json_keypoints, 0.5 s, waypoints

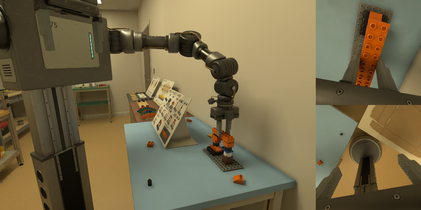R 361 -134 487, 0 0 -100, 0 -100 0, 110. L 595 369 132, 0 0 -100, 71 70 1, 31. Camera 739 -378 439, -53 81 -23, 84 54 -3
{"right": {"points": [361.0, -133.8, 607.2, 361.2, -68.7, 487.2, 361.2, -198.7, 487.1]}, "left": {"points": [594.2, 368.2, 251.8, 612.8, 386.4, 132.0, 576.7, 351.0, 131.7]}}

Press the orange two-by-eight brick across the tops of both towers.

{"right": {"points": [363.4, -132.6, 606.5, 363.5, -67.5, 486.6, 363.2, -197.5, 486.5]}, "left": {"points": [594.1, 368.3, 241.5, 608.3, 382.4, 121.6, 580.1, 354.7, 121.5]}}
